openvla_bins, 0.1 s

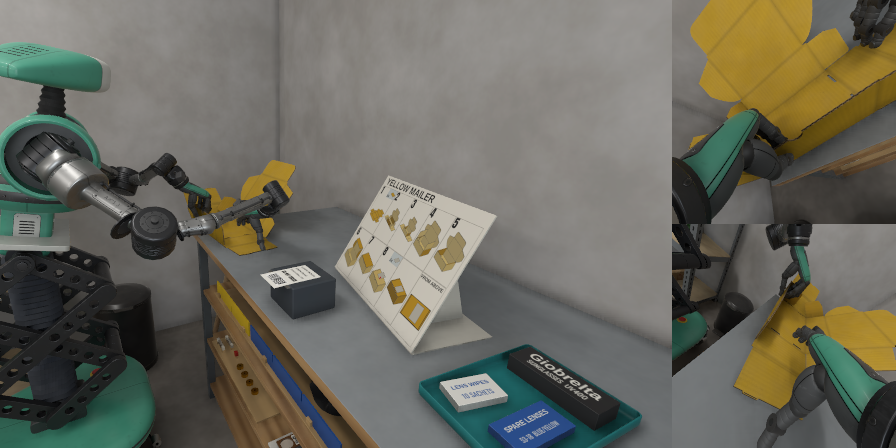R -269 47 1210, -16 88 44, -58 -45 68, 96, tips 15 -36 106, 21 130 107, 4 130 108, -13 131 104, -31 125 83. L -484 -23 1379, -3 96 29, -79 15 -59, 0, tips 15 -36 123, 20 -48 124, 5 -49 124, -13 -48 121, -27 -49 109. Base. Camera 1224, 4 -96 -29

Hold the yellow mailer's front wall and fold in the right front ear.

133 130 121 132 128 130 255 128 128 128 128 128 128 128 128 128 128 128 128 128 128 128 128 128 128 128 128 128 0 128 128 128 128 128 128 128 128 128 128 128 128 128 128 128 128 128 128
